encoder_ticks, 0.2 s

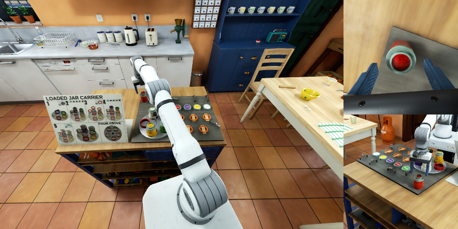R joints -8 65 34 0 78 0, 812 112 115, 5 1 -100, 15 -99 0, 76. Torso joints 555. Camera -1 127 686, 65 -20 -73, -29 -96 0
1952,2787,2437,2049,2935,2043,76,555

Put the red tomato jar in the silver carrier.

1952,2795,2454,2049,2910,2042,76,555
